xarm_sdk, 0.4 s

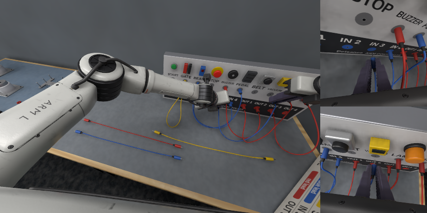R 530 -444 159, 51 -8 -86, -15 -99 0, 12. L 559 -249 63, 46 -55 -69, -13 -81 57, 12. Base. Head 6 50. Camera 147 8 507, 65 7 -76, 10 -99 0
right.set_servo_cartesian([529.6, -444.1, 158.7, 179.9, -30.8, -8.7])
right.set_gripper_position(77)
left.set_servo_cartesian([559.0, -248.8, 62.8, 140.8, -26.4, 11.1])
left.set_gripper_position(77)
base.move(0.0, 0.0, 0.0)
head.move(5.8, 49.5)

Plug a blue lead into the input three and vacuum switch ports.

right.set_servo_cartesian([536.9, -445.0, 159.6, 179.9, -30.8, -8.7])
right.set_gripper_position(1)
left.set_servo_cartesian([566.4, -249.4, 63.1, 140.8, -26.4, 11.1])
left.set_gripper_position(0)
